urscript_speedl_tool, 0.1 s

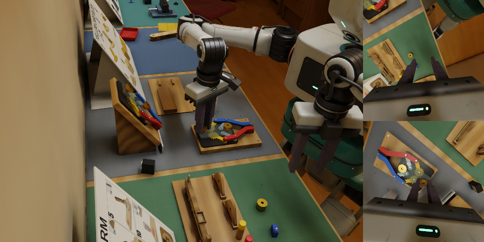R 96 643 757, 1 100 0, -76 0 -65, 24. L 311 542 510, 0 100 0, 100 0 -5, 50. Base. Camera 700, 3 64 77, 100 -5 0

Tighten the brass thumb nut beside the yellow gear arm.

speedl(in_tool([0.000, 0.000, 0.000, 0.00, 0.00, 0.00]), a=5) # right
rq_move(180) # right
speedl(in_tool([0.000, 0.000, 0.000, 0.00, 0.00, 0.00]), a=5) # left
rq_move(156) # left
set_base([0.000, 0.000, 0.00])
